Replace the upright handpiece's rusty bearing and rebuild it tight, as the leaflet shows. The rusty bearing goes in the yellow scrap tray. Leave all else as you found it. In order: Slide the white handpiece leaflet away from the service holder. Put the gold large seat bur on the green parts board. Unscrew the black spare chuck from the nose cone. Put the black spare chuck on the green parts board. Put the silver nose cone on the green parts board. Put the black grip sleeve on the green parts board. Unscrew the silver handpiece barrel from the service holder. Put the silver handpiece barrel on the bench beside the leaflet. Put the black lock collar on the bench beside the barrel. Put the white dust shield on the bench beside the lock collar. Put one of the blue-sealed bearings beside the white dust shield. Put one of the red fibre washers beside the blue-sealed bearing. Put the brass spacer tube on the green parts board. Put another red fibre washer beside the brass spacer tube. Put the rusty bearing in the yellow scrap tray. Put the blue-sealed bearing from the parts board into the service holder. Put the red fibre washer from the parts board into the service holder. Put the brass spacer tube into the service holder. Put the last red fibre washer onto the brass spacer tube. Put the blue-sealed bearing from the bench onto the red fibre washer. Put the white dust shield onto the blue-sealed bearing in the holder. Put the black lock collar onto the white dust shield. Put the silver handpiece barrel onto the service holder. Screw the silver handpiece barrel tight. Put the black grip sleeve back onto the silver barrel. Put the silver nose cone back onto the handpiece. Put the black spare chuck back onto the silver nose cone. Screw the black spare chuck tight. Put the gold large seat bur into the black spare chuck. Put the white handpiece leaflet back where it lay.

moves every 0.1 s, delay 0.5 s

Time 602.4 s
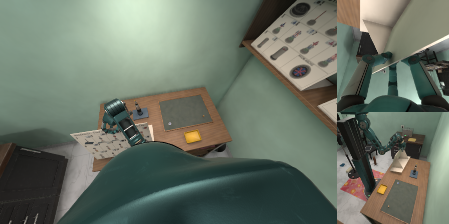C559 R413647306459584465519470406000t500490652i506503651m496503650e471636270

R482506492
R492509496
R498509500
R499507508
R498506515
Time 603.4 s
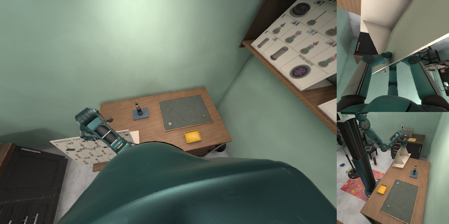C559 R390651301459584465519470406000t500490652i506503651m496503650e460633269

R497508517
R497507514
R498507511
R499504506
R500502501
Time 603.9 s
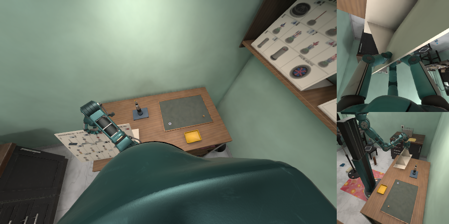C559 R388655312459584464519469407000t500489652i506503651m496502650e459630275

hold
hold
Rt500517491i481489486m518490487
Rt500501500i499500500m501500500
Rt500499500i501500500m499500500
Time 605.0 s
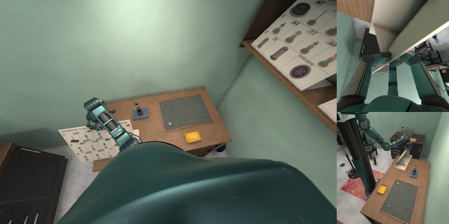C559 R387658317459584465518470406003t500486654i508505653m494503651e458628277

Rt500491499m487507501
Rt500498500i507504500
hold
R500496501
R499490505
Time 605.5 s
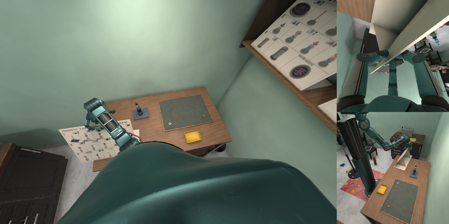C559 R387658317459584465519470406026t500474652i517510652m484509652e458628277

R499484509
R498480511
R498479511
R499483509
R500489505
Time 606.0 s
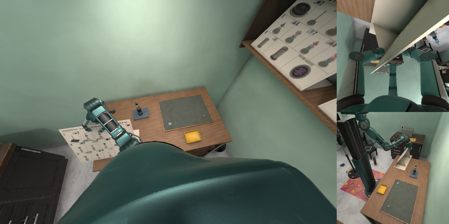C559 R387657318459584465519470406045t500469652i527515652m474515652e457627278

hold
hold
hold
hold
R499497501498503501500
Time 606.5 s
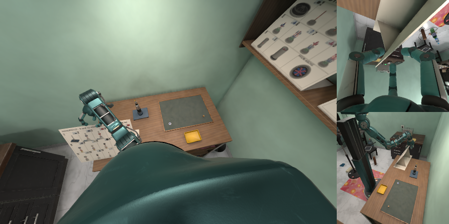C559 R386648323459584465519470406045t500469652i527515652m474515652e454622283

R496494504496507503500
R494489507494512505500
R492486509492515506500
R491484510491516507500
R491485510490516507500
R491485510490517507500
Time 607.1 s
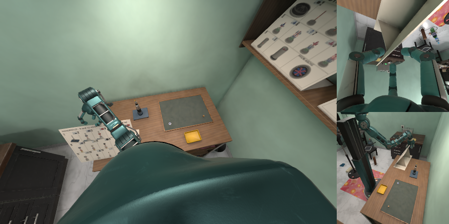C559 R385646324457583465516469406045t500469652i527515652m474515652e454622285

R491484510491517507500
R491484511491517507500
R492485512491517507500
R494485513490517507500
R495484514490517507500
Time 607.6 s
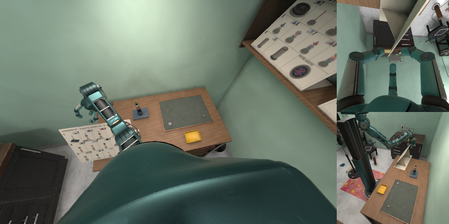C559 R380639329439572467496455411045t500469652i527515652m474515652e454619288

R496484516490516507500
R497484517491516507500
R498484517491517507500
R497484517490517507500
R498484517490517507500
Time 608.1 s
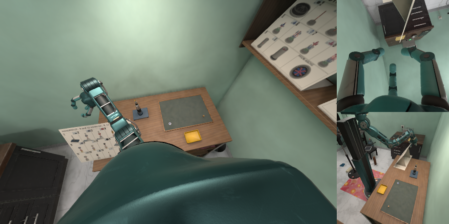C559 R375631336422558477477439424045t500469652i527515652m474515652e454617291

R498484517490517507500
R500485518491517507500
R502486519491516507500
R504487519490516507500
R505487519490516506500
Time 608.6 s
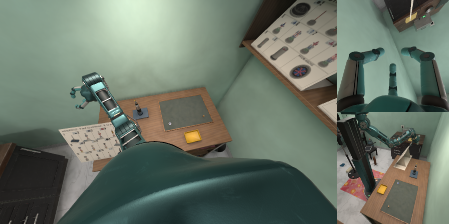C559 R373622346411545493466424445045t500469652i527515652m474515652e454614294

R506487519490517506500
R506487520490517507500
R506487520490517507500
R507487519490516507500
R508488519490516507500
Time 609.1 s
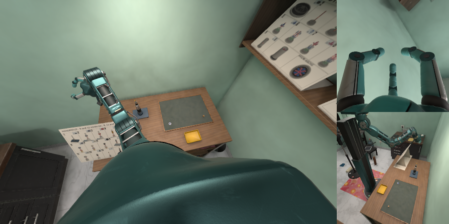C559 R373615357407534513463412470045t500469652i527515652m474515652e454611297

R509489519490517506500
R511491518490517506500
R513491516490516507500
R514492516490516507500
R514492516490516506500
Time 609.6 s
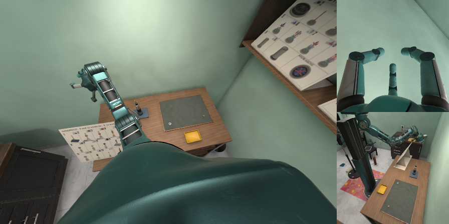C559 R376608368410528535469405497045t500469652i527515652m474515652e455608300

R514493517489517506500
R514493517489517507500
R514493516490516507500
R515493515490516506500
R516494513489516506500
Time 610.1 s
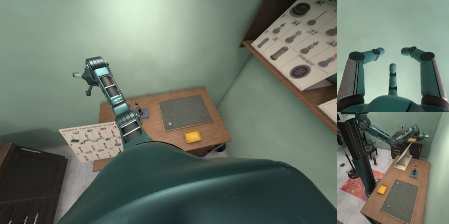C559 R383603378421526555483404522045t500469652i527515652m474515652e456606303

R517495511489517506500
R518497510489517506500
R518497509490516506500
R518497509490516507500
R518497508489516507500
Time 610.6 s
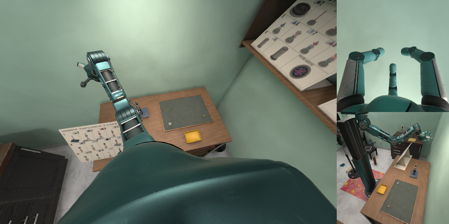C559 R390600388436530571503409542045t500469652i527515652m474515652e456602306

R519498508489516506500
R519498508489516506500
R518498506489516506500
R517498504489516506500
R517499501489517506500
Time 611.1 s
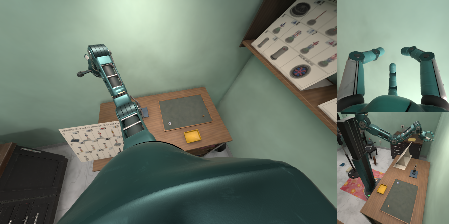C559 R400599394455539580528420554045t500469652i527515652m474515652e457599309

R516499500490516506500
R511499499494510504500
hold
hold
hold
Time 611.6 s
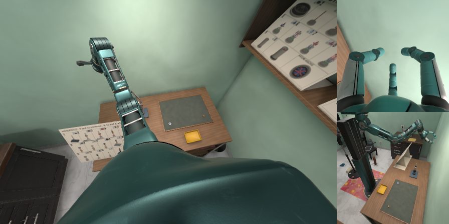C559 R409599398474551582551436557045t500469652i527515652m474515652e459595311

R507500499496506502500
R514500499491512505500
R518499499489516506500
R518499499489516506500
R517499498489516506500
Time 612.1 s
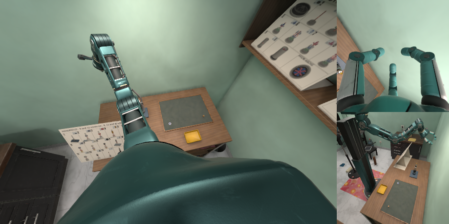C559 R413598398481556580561443555045t500469652i527515652m474515652e459594312

R515499496488516506500
R513498494488516506500
R513498492489516506500
R513499491489516506500
R512498491489516506500
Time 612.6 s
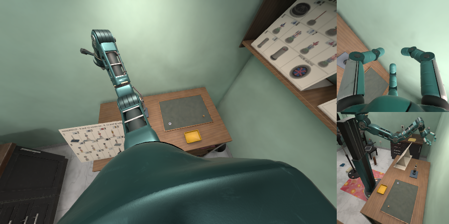C559 R420599398493567574577457547045t500469652i527515652m474515652e461591315

R512498491488516506500
R512498491488516506500
R512498491488516506500
R511497490489516506500
R509496489489516506500
